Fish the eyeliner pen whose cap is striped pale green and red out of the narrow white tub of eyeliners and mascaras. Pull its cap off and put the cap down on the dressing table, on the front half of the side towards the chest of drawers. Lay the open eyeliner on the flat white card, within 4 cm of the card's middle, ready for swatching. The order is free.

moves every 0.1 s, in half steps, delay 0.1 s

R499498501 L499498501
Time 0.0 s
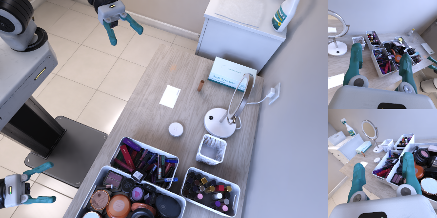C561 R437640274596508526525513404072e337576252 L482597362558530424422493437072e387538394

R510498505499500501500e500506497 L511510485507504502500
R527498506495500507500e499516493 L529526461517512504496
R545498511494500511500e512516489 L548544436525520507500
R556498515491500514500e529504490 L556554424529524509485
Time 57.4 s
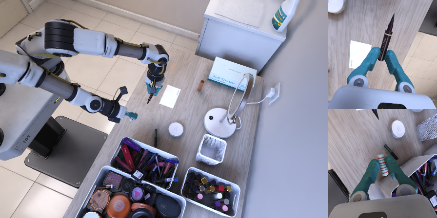C561 R482688346567573512568446450010e391593334 L502687375492598483407499536009e433604365

R505536530523528523500 L563536556
R507536529523528523500e547526466 L562536555
R505540527523528523500e549530465 L562538555
R506540524521528521500e548534463 L559540552
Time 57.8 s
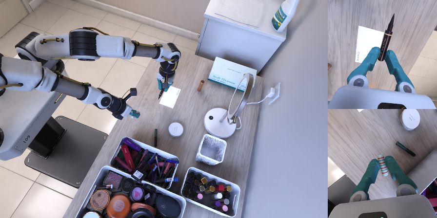C561 R484695352557581511563466430010e399598329 L514695386492598483407499536009e445617372

R506542522521528521500e546540465 L555546547
R503544519523528520500e545544466 L543556539
R503544516523528520500e543546467 L530562527
R501542513520526520500 L516560512
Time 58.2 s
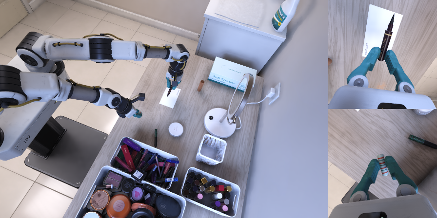C561 R485704357547587513551485415010e408605323 L524705395492598483407499536009e453632384

R501540510519522518500 L508552503
R501540507512512511500 L501540501
R503540503 L497526500
R501532501 L496516498
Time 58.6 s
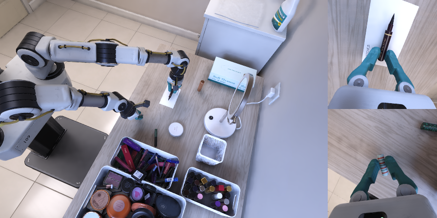C561 R486712359540590517541499409010e414613319 L526715396493598483407499536009e455642389

R500522500 L495510497
R499510501 L496506498
hold
hold
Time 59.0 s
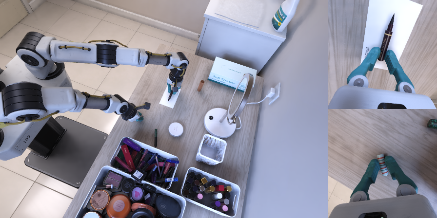C561 R487717359540590517541499409010e416617320 L526717396493598483407500536009e455644389

hold
R499498499500502500514 L497498500500500500514
R499498499500502500504 L497500500500500500503
R499498499500500500510 L497500500500500500510
hold
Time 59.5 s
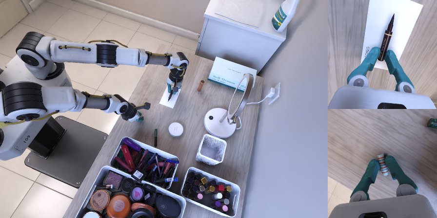C561 R487717359540590517540499408020e415617320 L526717396493598483407499536009e455644389

hold
hold
hold
R497498500
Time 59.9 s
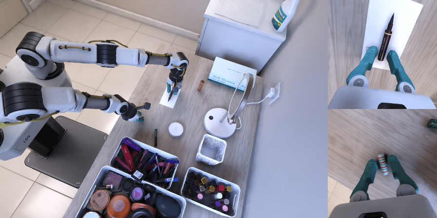C561 R487717359540590517541499409021e416617320 L526717396493598483407499536019e455644389

hold
hold
R495488497500500500505 L497486500
R486472494 L498464504500500500505
R475454487500502500504 L495446491500496500504
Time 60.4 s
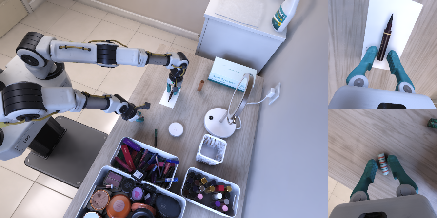C561 R487716359540590517541499409021e415617320 L526717396493598483407499536019e455644389

R467438484501506499500 L482440465501490499500
R462428478501510499507 L472450432501486499503
R459422472501514499500 L463468410503482500500
R459422469500518497507 L461486401504480502500
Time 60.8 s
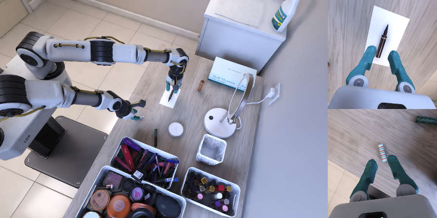C561 R480704355542589516536499407025e406603317 L523706388495598483404500529023e452630377

R461420468500520497500 L459494397504478502503
R460422464500520497504 L461492396503478500500
R459428456500520500500 L459490397503478500500
R455436446500520500503 L458490395504478499500
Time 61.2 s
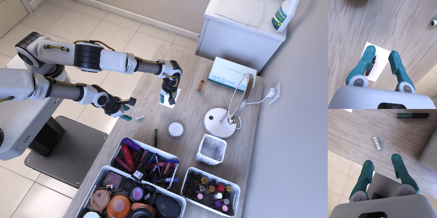C561 R474690350545588511526499403035e397593316 L517705371496599484401499517026e446625366

R451444439501520499500 L458494395504480499500
R449454436501518499500 L461504401503482500500
R453466438500518500500 L464522414501484499500e475502463
R461476444500516500500 L471536435500490500500
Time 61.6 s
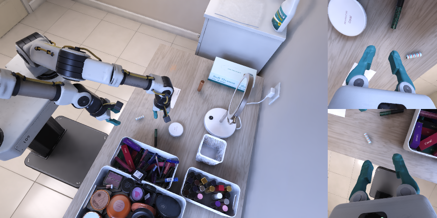C561 R465679339548588506513500401038e383584312 L509705351499599486400500503026e437621355

R469480456499512499500 L480538453500496500500
R476486470499508499500 L489528472
R488492487 L494514487
hold
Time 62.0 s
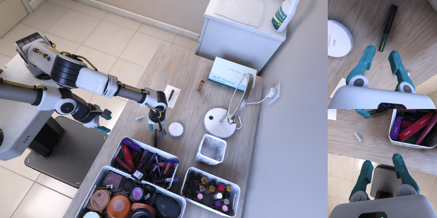C561 R459675330549587502505500400038e374581311 L505712341500599487400499498026e435623350

hold
hold
L500508500500500500493
L501520499e511512506
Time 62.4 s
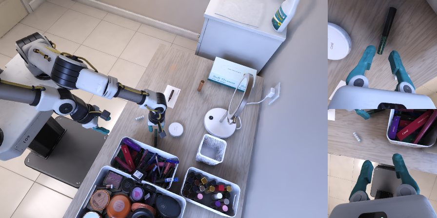C561 R458675329549587502504500400038e374581311 L505712340500599487400499498026e435623350

L502526496e514514509
L500520497e511508509
hold
R497498500 L499500501
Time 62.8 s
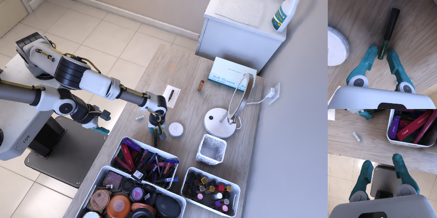C561 R458675329549587502504500400038e374581311 L506717340499599487400499498019e437626352

hold
hold
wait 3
L499500499
L499504499500500500481
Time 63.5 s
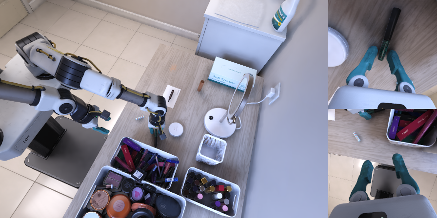C561 R458675329549587502504500400038e374581311 L506717340500599487400499498019e438626352

hold
hold
hold
hold
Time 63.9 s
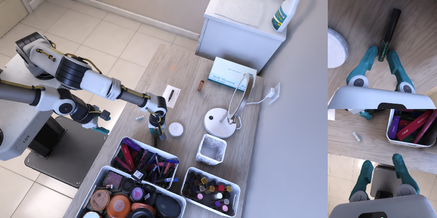C561 R458675329549587502504500400038e374581311 L506718340500599487400499498018e438626352

hold
hold
hold
L499496499
L499484499
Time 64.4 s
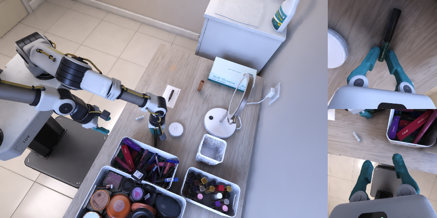C561 R458675329549587502504500400038e374581311 L506718340499599487400499498011e438626352

L500468500
L499448501
L499442501
L500456500
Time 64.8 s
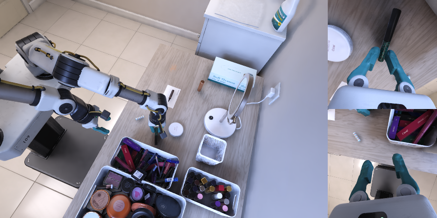C561 R458675329549587502504500400038e374581311 L506711339500599487400500498011e437623352

hold
L499496501500500500500
hold
L497498500
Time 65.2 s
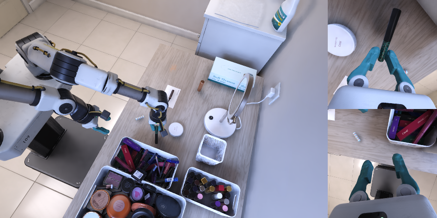C561 R458675329549587502504500400038e374581311 L506707340500599487400499498011e435621352

Le505496509
Le513486526
Le519480539
Le520480544
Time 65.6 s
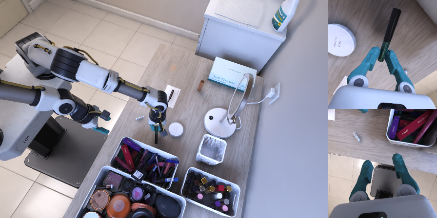C561 R458675329549587502504500400038e374581311 L506708339500599487400499498011e437618356

Le520484544
L499494499e517486541
L500462494499506496500
L504424486498514489500
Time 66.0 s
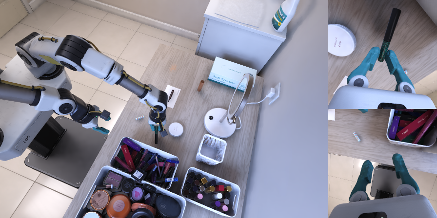C561 R459675329549587501504500400038e374581311 L506705339501599487400500499011e439614363

L504402478497520484500
L508400466498520483500
L511426440498520483500
L517454413498522483500
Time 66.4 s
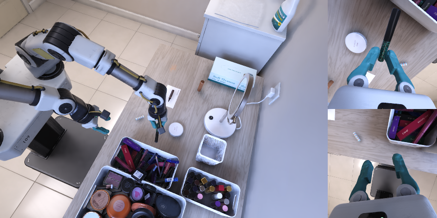C561 R458675329549587501504499400038e374581311 L508689334509598484401510511011e434606364

L519480395498522483500
L521492391497520484500
L519502395497516487500
L519514403496510490500
